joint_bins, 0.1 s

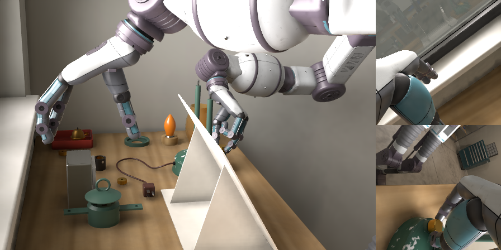R joints 11 46 -1 117 92 -92 -115, 449 -287 76, 34 31 -88, -67 74 0, 9, tips 22 38 153, 24 81 155, 9 54 87. L joints 112 56 -99 102 63 -61 55, 785 271 308, 0 0 -100, -100 0 0, 119, tips 21 14 152, 30 -130 154, 6 -130 154. Torso joints 526. Base. Camera 724 1145 598, -11 -95 -30, -99 11 3

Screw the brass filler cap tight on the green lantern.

118 121 136 137 113 142 152 0 128 128 128 128 128 128 128 128 127 127 127 128 127 128 129 128 255 128 128 128 128 128 128 128 128 128 128 128 128 128
